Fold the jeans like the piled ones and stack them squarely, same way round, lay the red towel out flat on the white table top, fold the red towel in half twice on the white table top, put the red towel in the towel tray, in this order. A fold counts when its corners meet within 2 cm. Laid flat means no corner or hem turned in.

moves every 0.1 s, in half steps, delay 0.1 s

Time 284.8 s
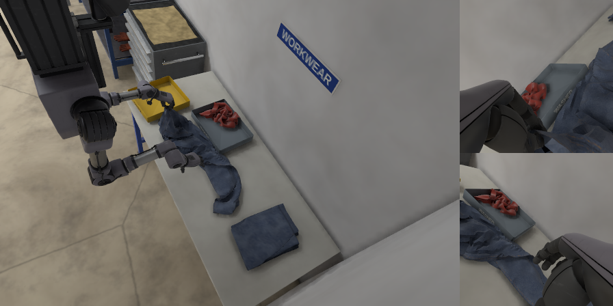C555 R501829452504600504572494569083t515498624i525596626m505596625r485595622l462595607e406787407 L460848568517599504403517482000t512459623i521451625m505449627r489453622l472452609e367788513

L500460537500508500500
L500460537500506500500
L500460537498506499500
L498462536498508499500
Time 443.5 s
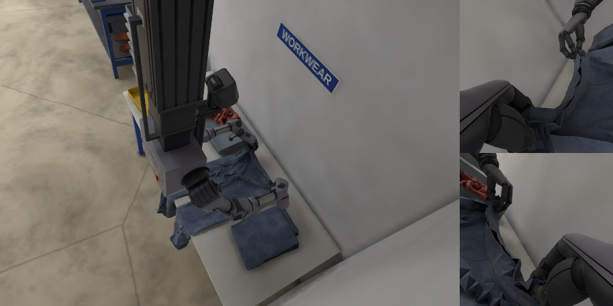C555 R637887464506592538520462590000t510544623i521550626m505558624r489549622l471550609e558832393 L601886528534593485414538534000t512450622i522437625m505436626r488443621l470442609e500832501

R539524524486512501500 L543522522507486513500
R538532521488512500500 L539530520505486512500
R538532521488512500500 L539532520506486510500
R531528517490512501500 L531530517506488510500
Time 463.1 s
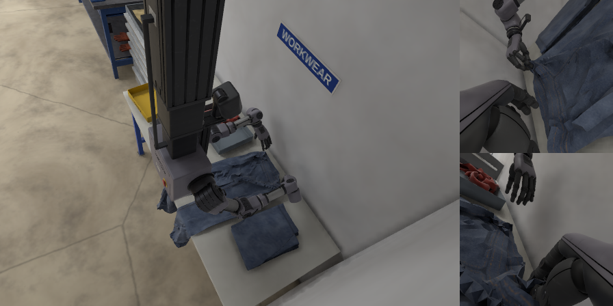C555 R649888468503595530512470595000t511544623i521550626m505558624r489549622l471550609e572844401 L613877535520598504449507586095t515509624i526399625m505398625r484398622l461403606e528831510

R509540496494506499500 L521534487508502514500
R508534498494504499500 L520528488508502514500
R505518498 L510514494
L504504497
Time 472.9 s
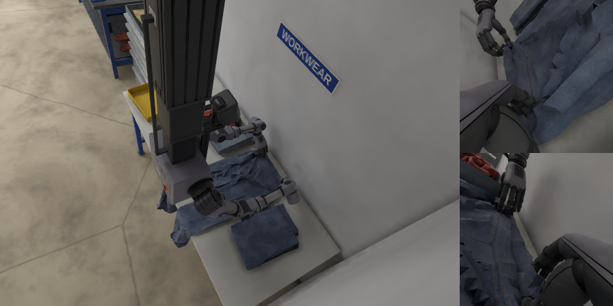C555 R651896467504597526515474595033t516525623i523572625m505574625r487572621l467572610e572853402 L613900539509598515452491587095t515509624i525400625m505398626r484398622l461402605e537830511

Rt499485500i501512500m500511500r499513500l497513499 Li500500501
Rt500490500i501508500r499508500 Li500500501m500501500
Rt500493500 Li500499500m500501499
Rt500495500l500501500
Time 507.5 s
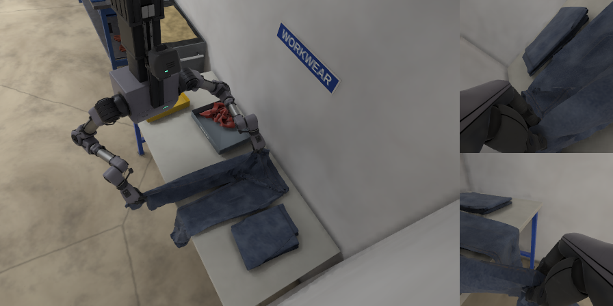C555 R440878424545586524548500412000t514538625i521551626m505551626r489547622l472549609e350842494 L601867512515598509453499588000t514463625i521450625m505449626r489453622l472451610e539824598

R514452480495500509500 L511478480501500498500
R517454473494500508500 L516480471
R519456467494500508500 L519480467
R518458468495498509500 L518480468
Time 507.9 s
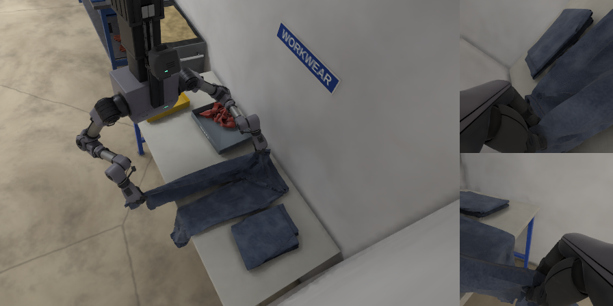C555 R443868419539590520547499412000t514538625i521551626m505551626r489547622l472549609e356847489 L604863507516598509453499588000t514463625i521450625m505449626r489453622l472451610e540828592

R517458470495498509500 L517480467
R515456469497500507500 L517480467
R517456470497500507500 L517480470
R516460471497500507500 L517482473
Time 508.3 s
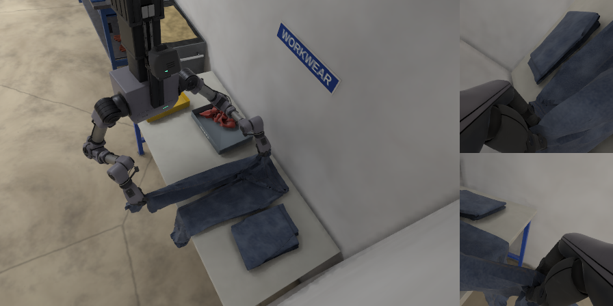C555 R446860413534592518547500412000t514538625i521551626m505551626r489547622l472549609e366852480 L607859501516598509453499588000t514463625i521450625m505449626r489453622l472451610e540834580

R512474482 L512488482
hold
hold
R499500502
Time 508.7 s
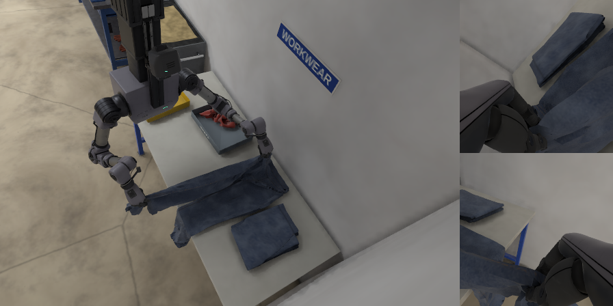C555 R448855409531594517548500412000t514538625i521551626m505551626r489547622l472549609e374854474 L609857497516598510453499588000t514463625i521450625m505449626r489453622l472451610e541836573

hold
R501498498499500502500
L500498500
hold
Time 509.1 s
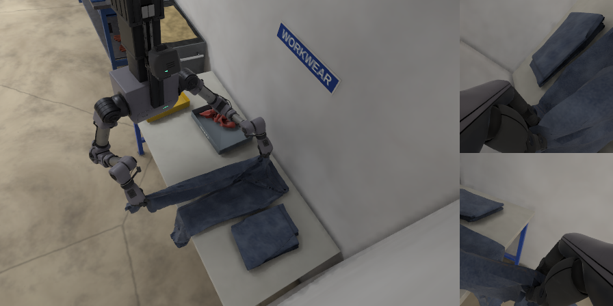C555 R448855409531594516547500412000t514538625i521551626m505551626r489547622l472549609e375854475 L609857497516598510453499588000t514463625i521450625m505449626r489453622l472451610e541836573

hold
hold
hold
hold
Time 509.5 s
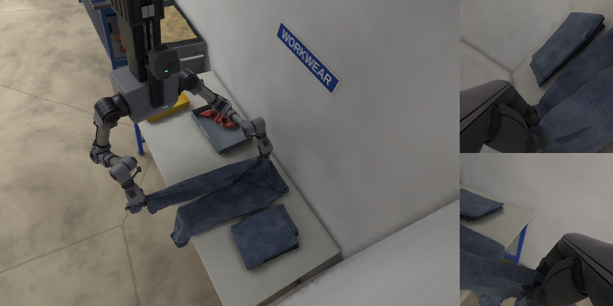C555 R448855410530594516547500412000t514538625i521551626m505551626r489547622l472549609e375855475 L609857497516598510453499588000t514463625i521450625m505449626r489453622l472451610e541836573

hold
hold
hold
hold
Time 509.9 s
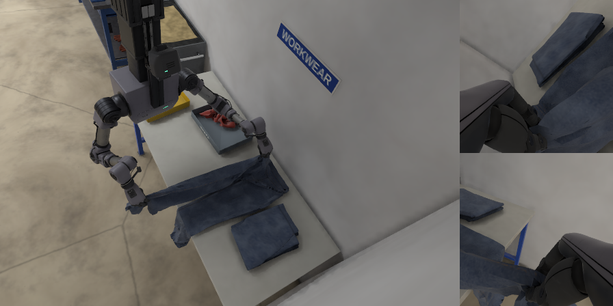C555 R448855410530594516547500412000t514538625i521551626m505551626r489547622l472549609e375855475 L609857497516598510453499588000t514463625i521450625m505449626r489453622l472451610e541836573

hold
hold
hold
hold
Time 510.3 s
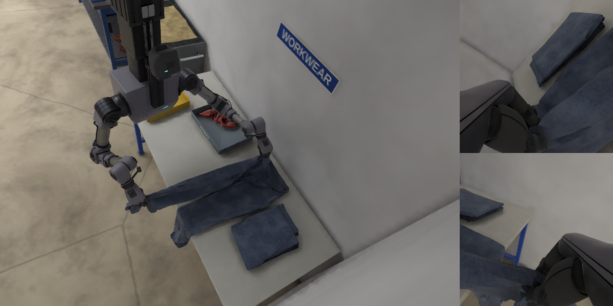C555 R448855410530594516547500412000t514538625i521551626m505551626r489547622l472549609e375855475 L609857497516598510453499588000t514463625i521450625m505449626r489453622l472451610e541836573

hold
hold
hold
hold
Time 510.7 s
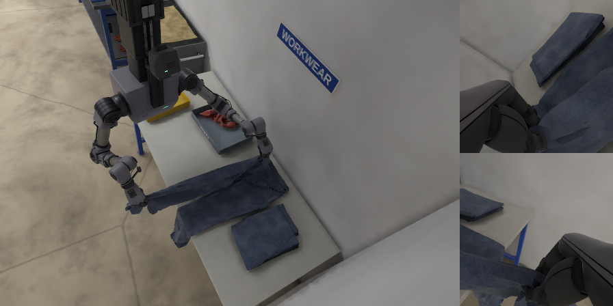C555 R448855410530594516547500412000t514538625i521551626m505551626r489547622l472549609e375855475 L609857497516598510453499588000t514463625i521450625m505449626r489453622l472451610e541836573

hold
hold
hold
hold
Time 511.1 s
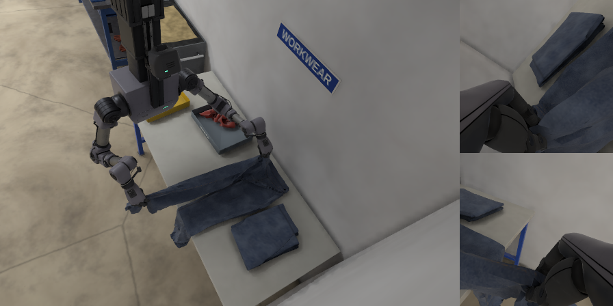C555 R448855410530594516547500412000t514538625i521551626m505551626r489547622l472549609e375855475 L609857497516598510453499588000t514463625i521450625m505449626r489453622l472451610e541836573

hold
hold
hold
hold
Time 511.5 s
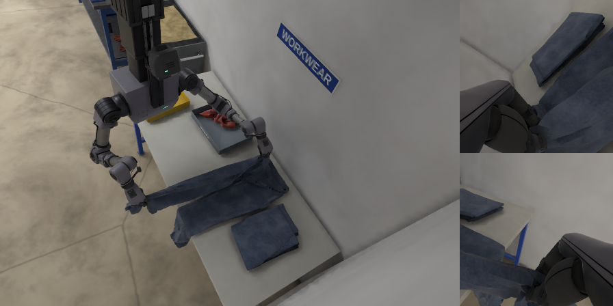C555 R448855410530594516547500412000t514538625i521551626m505551626r489547622l472549609e375855475 L609857497516598510453499588000t514463625i521450625m505449626r489453622l472451610e541836573

hold
hold
hold
hold
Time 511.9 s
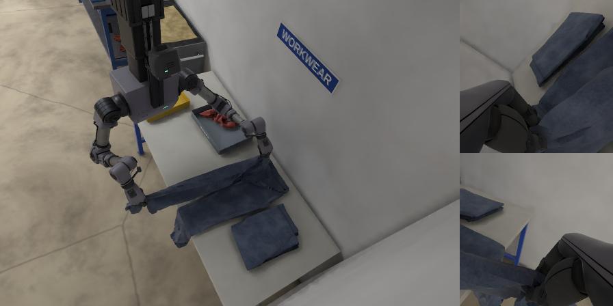C555 R448855410530594516547500412000t514538625i521551626m505551626r489547622l472549609e375855475 L609857497516598510453499588000t514463625i521450625m505449626r489453622l472451610e541836573

hold
hold
R507490485 L509498486
R516480471 L516498471501500498500
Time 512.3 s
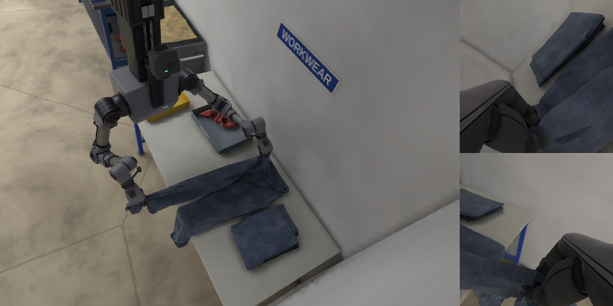C555 R448855409530594516547500412000t514538625i521551626m505551626r489547622l472549609e375855475 L609857497516598510453499588000t514463625i521450625m505449626r489453622l472451610e541836573

R520474462 L519496464
R519476464 L519496464
R517488470 L517502470501500498500
R514500473 L517510470501500496500
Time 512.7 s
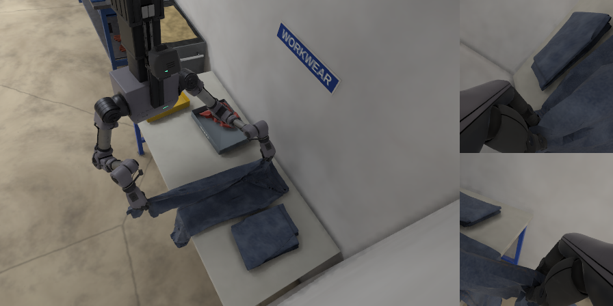C555 R452851402530594516548500412000t514538625i521551626m505551626r489547622l472549609e381854466 L613857490516598510453499588000t514463625i521450625m505449626r489453622l472451610e541838561

R512516476 L517518470
R510530478 L517524470
R512536479 L516528471501500498500
R512534482 L514526473503500497500
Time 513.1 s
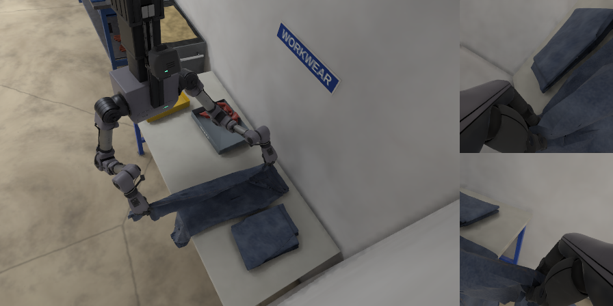C555 R454855397530594516548500412000t514538625i521551626m505551626r489547622l472549609e384855464 L616861484518598510453499588000t514463625i521450625m505449626r489453622l472451610e540840551

R507520488 L510516482
hold
R498500499
hold
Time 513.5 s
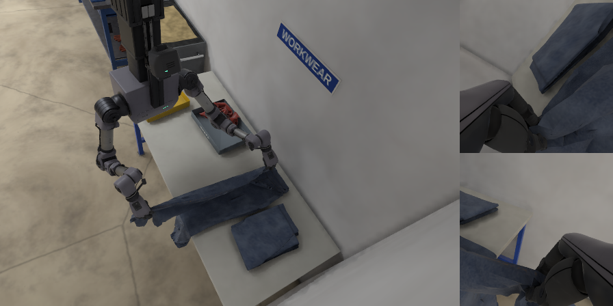C555 R456859395530594516548500412000t514538625i521551626m505551626r489547622l472549609e386855465 L618864481519598511453499588000t514463625i521450625m505449626r489453622l472451610e539840545

hold
B506498500
B519496500
B535493500
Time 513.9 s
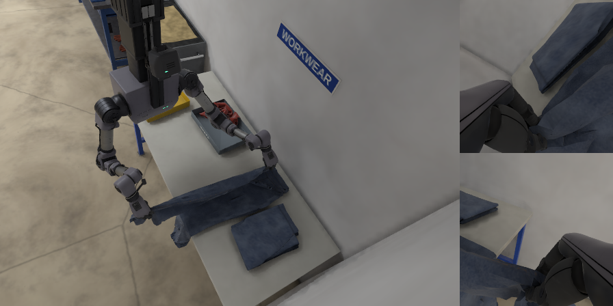C555 R456859395530594516547500412000t514538625i521551626m505551626r489547622l472549609e386855464 L618864480519598512453498588000t514463625i521450625m505449626r489453622l472451610e539840545

B545490500
B545490500
B537492500
B521496500
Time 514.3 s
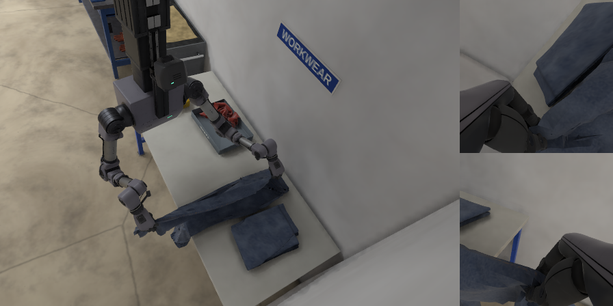C555 R464859377531594516547499412000t514538625i521551626m505551626r489547622l472549609e393855450 L626864463519598511453499588000t514463625i521450625m505449626r489453622l472451610e546840530

hold
hold
hold
hold
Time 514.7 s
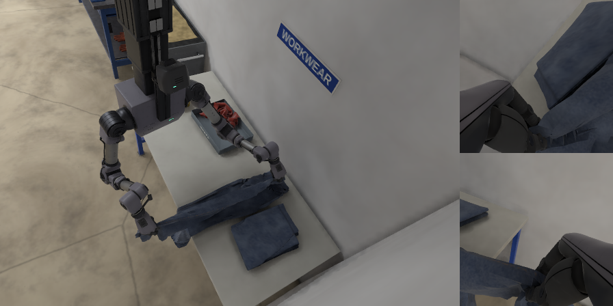C555 R465859375530594516548500412000t514538625i521551626m505551626r489547622l472549609e396855445 L627864461519598512453498588000t514463625i521450625m505449626r489453622l472451610e549840525

L503498497
hold
hold
hold
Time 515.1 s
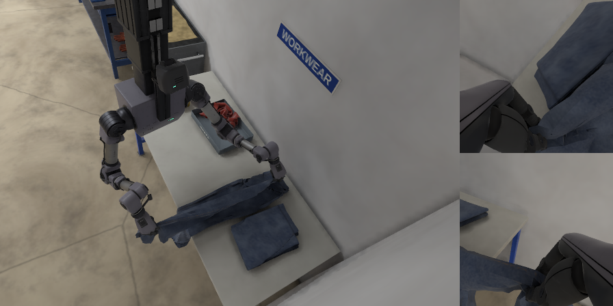C555 R466859375530594516547500412000t514538625i521551626m505551626r489547622l472549609e396855445 L628864461519598511453499588000t514463625i521450625m505449626r489453622l472451610e549840525

hold
R504516495502498501500 L503512493503500500500
R508532491506498502500 L507522488506500499500
R509540486507498503500 L510528485506498499500
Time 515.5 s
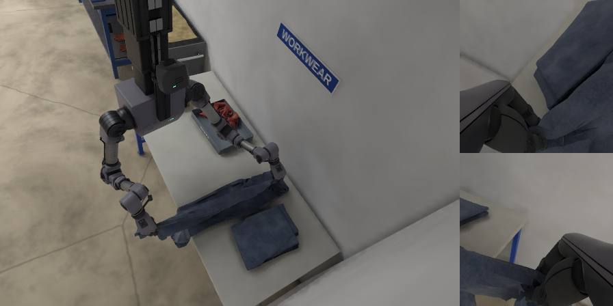C555 R466861375530594517548501412000t514538625i521551626m505551626r489547622l472549609e396855445 L628866460519597513453497588000t514463625i521450625m505449626r489453622l472451610e548840524

R507540488506498502500 L510526485506498499500
R506542489506496502500 L510528485506500499500
R509542489507498503500 L511530483506500499500
R509538486506498505500 L511530483506498499500
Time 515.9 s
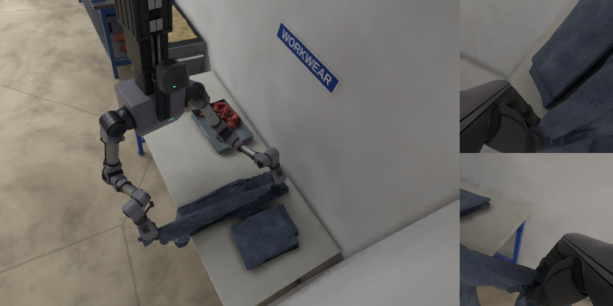C555 R468870372527593523550507414000t514538625i521551626m505551626r489547622l472549609e398855444 L630872457519597517453494588000t514463625i521450625m505449626r489453622l472451610e548840518

R510540488505498504500 L511528483506498499500
R507540488506498502500 L510528485504498498500
R508542491507498503500 L509528486506500499500
R506542492506496502500 L507530488507500498500
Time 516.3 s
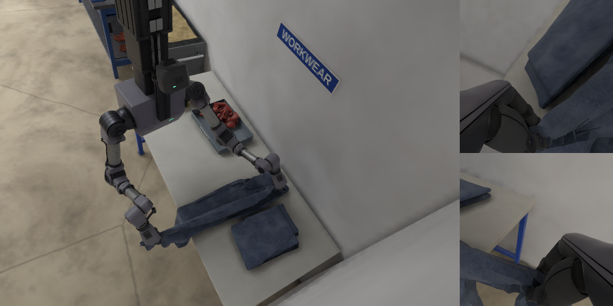C555 R469879370524593528551512415000t514538625i521551626m505551626r489547622l472549609e402855443 L632878454519596520451491587000t514463625i521450625m505449626r489453622l472451610e547838511

R505542494506496502500 L507528488507498498500
R501542496507498501500 L505532491507498498500
R501542496507498501500 L505530491506498499500
R502542494506498502500 L506530492506498499500
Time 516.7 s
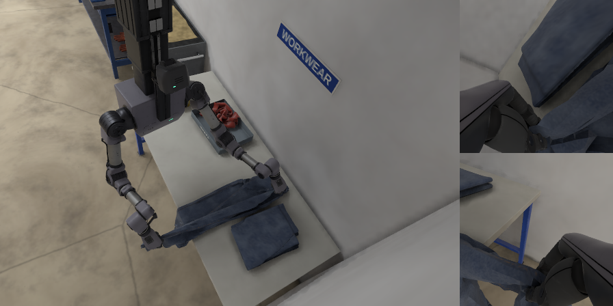C555 R470888369523592533553517417000t514538625i521551626m505551626r489547622l472549609e404855442 L633884452519595525451487586000t514463625i521450625m505449626r489453622l472451610e547836506

R504540495506498502500 L506530489507498498500
R504542495506498499500 L504530488507498498500
R504540495506498499500 L503528490506500499500
R503526497 L501518496504500501500
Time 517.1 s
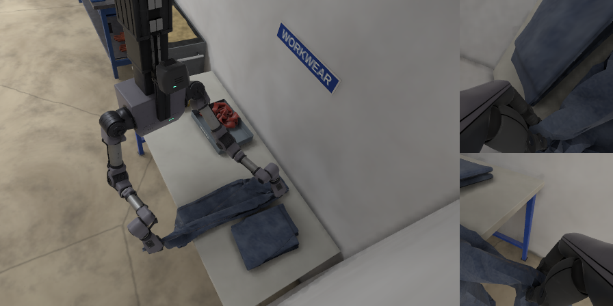C555 R471897368521590537554521418000t514538625i521551626m505551626r489547622l472549609e406855441 L635890450519593530449483585000t514462625i521450625m505449626r489453622l472451610e547833500

L501506498
hold
hold
hold
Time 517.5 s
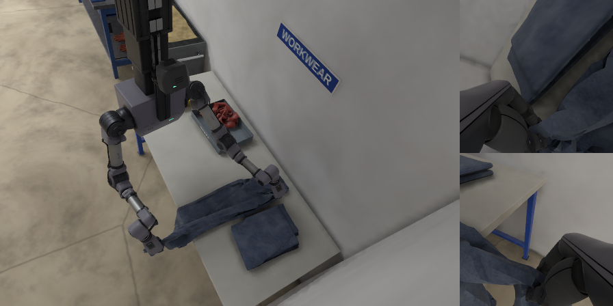C555 R471899368521590538554522419000t514538625i521551626m505551626r489547622l472549609e406855440 L635892450519593531449482584000t514462625i521450626m505449626r489453622l472451610e548831498

hold
hold
hold
hold
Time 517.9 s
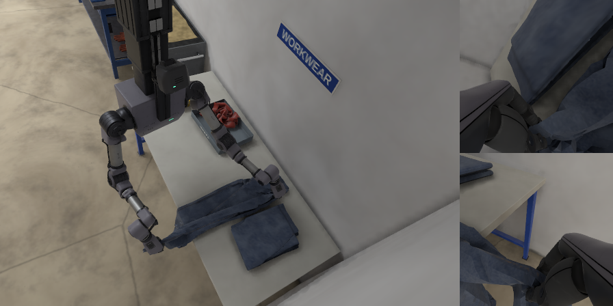C555 R471899368521590538554522419000t514538625i521551626m505551626r489547622l472549609e406855440 L635892450519593531449482584000t514462625i521450626m505449626r489453622l472451610e548831498

hold
hold
hold
R500500500502500501500
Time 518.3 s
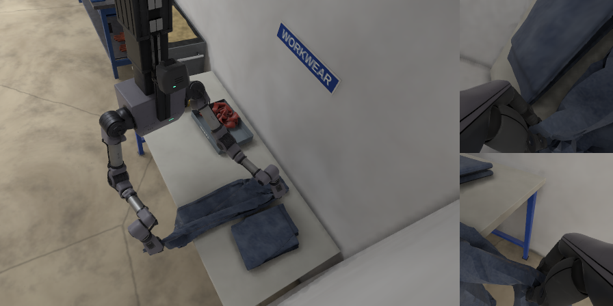C555 R471899368521590538554522419000t514538625i521551626m505551626r489547622l472549609e406855440 L635892450519593531449482584000t514462625i521450626m505449626r489453622l472451610e548831498

hold
hold
hold
hold
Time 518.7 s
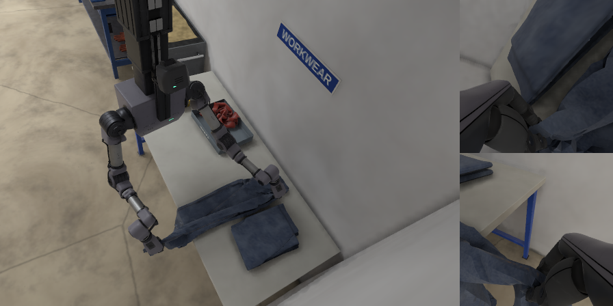C555 R471899368521590539554522419000t514538625i521551626m505551626r489547622l472549609e407855440 L635892450519593531449482584000t514462625i521450626m505449626r489453622l472451610e548831498

hold
hold
hold
hold
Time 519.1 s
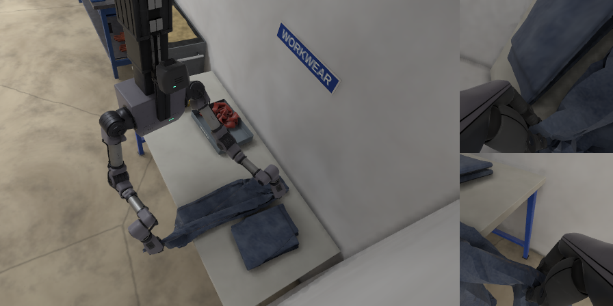C555 R471899368521590539554522419000t514538625i521551626m505551626r489547622l472549609e407855440 L635892450519593531449482584000t514462625i521450625m505449626r489453622l472451610e548831498

hold
hold
hold
hold
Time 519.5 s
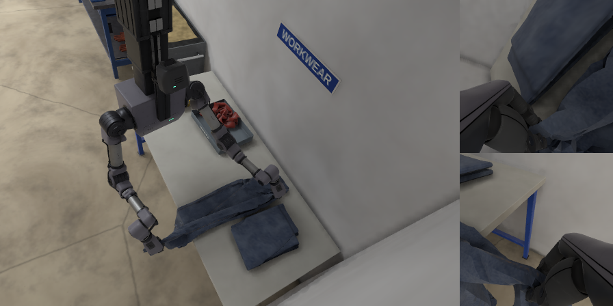C555 R471899368521590539554522419000t514538625i521551626m505551626r489547622l472549609e407855440 L635892450519593531449482584000t514462625i521450625m505449626r489453622l472451610e548831498

hold
hold
hold
hold
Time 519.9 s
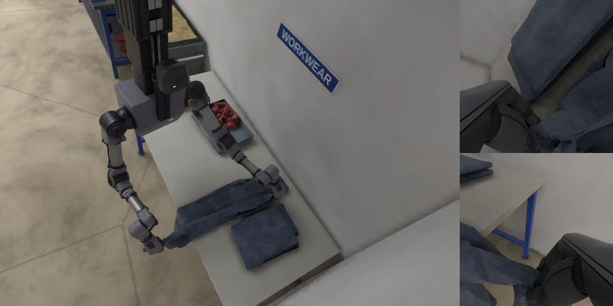C555 R471899368521590539554522419000t514538625i521551626m505551626r489547622l472549609e407855440 L635892450519593531449482584000t514462625i521450625m505449626r489453622l472451610e548831498

hold
hold
hold
hold
hold
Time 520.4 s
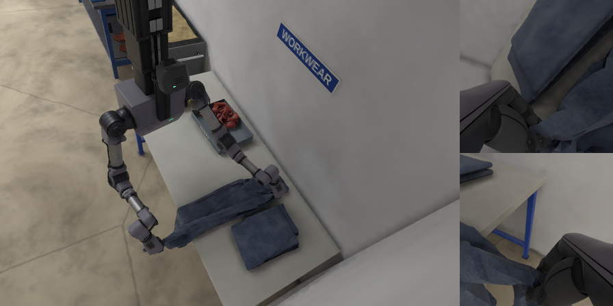C555 R471899368521590539554522419000t514538625i521551626m505551626r489547622l472549609e407855440 L635892450519593531449482584000t514462625i521450625m505449626r489453622l472451610e548831498

R495478509 L495484509497500500500
R489456517499500502500 L492466516494500501500
R487448523 L488458524493502499500
R488448521 L490456522493502499500
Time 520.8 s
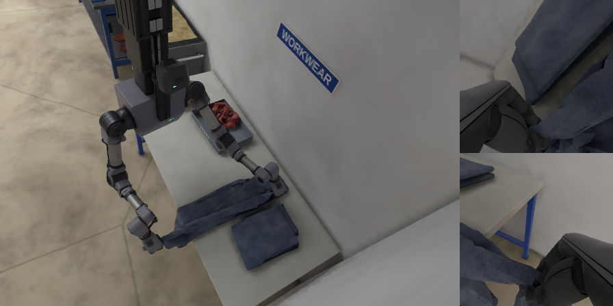C555 R470893370520590538554522419000t514538625i521551626m505551626r489547622l472549609e405855441 L633888452519594529450484585000t514462625i521450626m505449626r489453622l472451610e547834502

R489446520 L490456522494502501500
R488446518499500502500 L489456520494502501500
R488444521 L490456522494502501500
R488444521500498503500 L490456522494500501500
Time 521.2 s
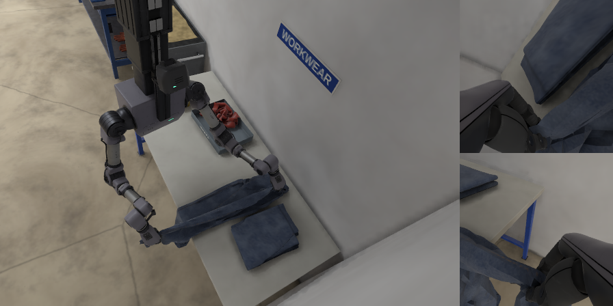C555 R467882375520591537553522418000t514538625i521551626m505552626r489547622l472549609e401855442 L631879456520595524451488586000t514462625i521450625m505449626r489453622l472451610e546839510

R486446520 L492456522493500502500
R488446518 L492458522493502502500
R487452523502500501500 L491458524494502501500
R486458527500500503500 L489464527494502501500
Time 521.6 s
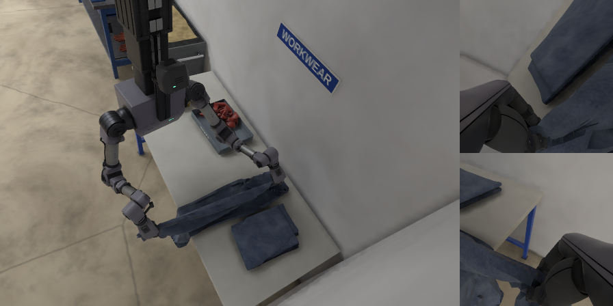C555 R465871379519591537554522419000t514539625i521551626m505552626r489547622l472549609e398855442 L629870460519596519452492587000t514462625i521450625m505449626r489453622l472451610e547840519

R481472536499500504500 L485470534
R476488545499500504500 L482480542497500500500
R474498551501498506500 L478486546496500502500
R474500551501498506500 L478488546496500502500
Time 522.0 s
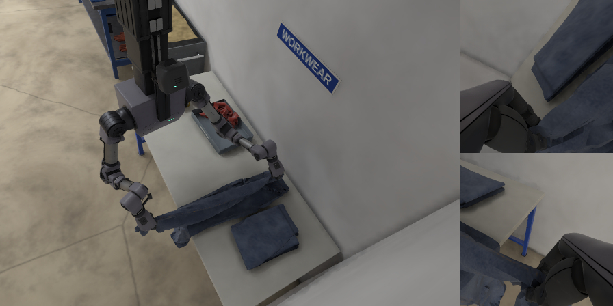C555 R460866387516592536553523418000t514539625i521551626m505552626r489547622l472549609e395855445 L625865467519597516453495588000t514462625i521450625m505449626r489453622l472451610e547841529

R475498549501498506500 L479486545497500500500
R474496551 L479486542497500500500
R474496551501500506500 L479486542496500502500
R474498551501500506500 L479488542496500502500
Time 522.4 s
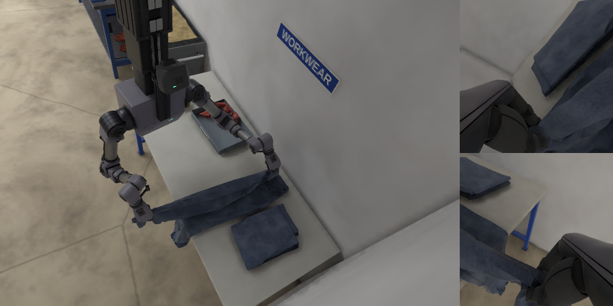C555 R455865398513592536552525418000t514539625i521551626m505552626r489547622l472549609e393856455 L620862476519597514453497588000t514462625i521450625m505449626r489453622l472451610e548840545

R479504548501498506500 L483492540497500500500
R483514540 L483500533497500500500
R490532528 L488514524
R498548519 L495528516
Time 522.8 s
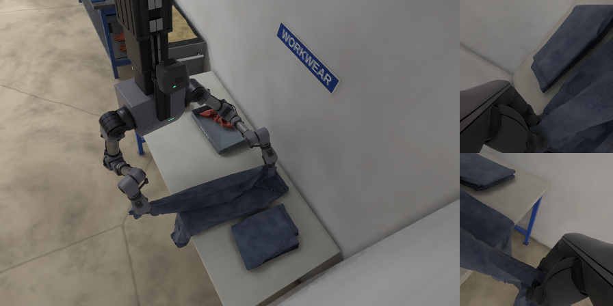C555 R450868408510593536552526419000t514539625i521551626m505552626r489547622l472549609e394857467 L616861484519597512453498588000t514462625i521450625m505449626r489453622l472451610e549835561

R501556514 L496536512
R501552511 L497534507
R501532508 L498522506
hold
